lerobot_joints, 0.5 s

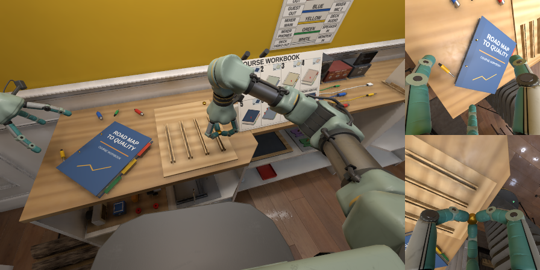R joints 71 28 -64 101 129 -140 -64, 497 -129 125, 0 0 -100, -100 -8 0, 14, tips 0 -16 132, 13 7 132, -12 7 131. L joints 85 56 -79 55 -106 107 -107, 577 448 166, 11 -41 -91, 29 -86 42, 142, tips 0 82 147, 71 -41 147, -71 -41 147. Torso joints 355. Base. Head -9 49. Camera 104 -10 587, 65 -10 -75, -15 -99 0
{"right_j1.pos": 70.6, "right_j2.pos": 27.9, "right_j3.pos": -63.9, "right_j4.pos": 101.1, "right_j5.pos": 129.2, "right_j6.pos": -139.7, "right_j7.pos": -63.8, "right_grip.pos": 10, "right_thumb_x.pos": 0.0, "right_thumb_y.pos": -15.5, "right_thumb_z.pos": 131.7, "right_index_x.pos": 13.0, "right_index_y.pos": 7.5, "right_index_z.pos": 131.6, "right_middle_x.pos": -11.9, "right_middle_y.pos": 7.0, "right_middle_z.pos": 130.7, "left_j1.pos": 85.1, "left_j2.pos": 56.0, "left_j3.pos": -78.5, "left_j4.pos": 54.6, "left_j5.pos": -106.4, "left_j6.pos": 106.8, "left_j7.pos": -107.1, "left_grip.pos": 100, "left_thumb_x.pos": 0.0, "left_thumb_y.pos": 81.5, "left_thumb_z.pos": 147.0, "left_index_x.pos": 70.9, "left_index_y.pos": -41.0, "left_index_z.pos": 146.8, "left_middle_x.pos": -70.8, "left_middle_y.pos": -41.2, "left_middle_z.pos": 146.9, "t1.pos": 355.1, "forward.pos": 0.0, "left.pos": 0.0, "turn_left.pos": 0.0, "pan.pos": -8.5, "tilt.pos": 48.7}

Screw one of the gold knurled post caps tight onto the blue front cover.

{"right_j1.pos": 70.6, "right_j2.pos": 27.7, "right_j3.pos": -64.0, "right_j4.pos": 100.8, "right_j5.pos": 129.1, "right_j6.pos": -139.8, "right_j7.pos": -63.8, "right_grip.pos": 0, "right_thumb_x.pos": 0.0, "right_thumb_y.pos": -12.3, "right_thumb_z.pos": 129.7, "right_index_x.pos": 8.0, "right_index_y.pos": 3.7, "right_index_z.pos": 128.6, "right_middle_x.pos": -8.7, "right_middle_y.pos": 5.0, "right_middle_z.pos": 128.8, "left_j1.pos": 85.1, "left_j2.pos": 55.8, "left_j3.pos": -78.6, "left_j4.pos": 53.9, "left_j5.pos": -106.3, "left_j6.pos": 106.9, "left_j7.pos": -107.6, "left_grip.pos": 100, "left_thumb_x.pos": 0.0, "left_thumb_y.pos": 81.6, "left_thumb_z.pos": 146.9, "left_index_x.pos": 71.2, "left_index_y.pos": -41.3, "left_index_z.pos": 147.0, "left_middle_x.pos": -70.7, "left_middle_y.pos": -41.2, "left_middle_z.pos": 147.0, "t1.pos": 355.1, "forward.pos": 6.7, "left.pos": 4.4, "turn_left.pos": 3.2, "pan.pos": -8.5, "tilt.pos": 48.7}
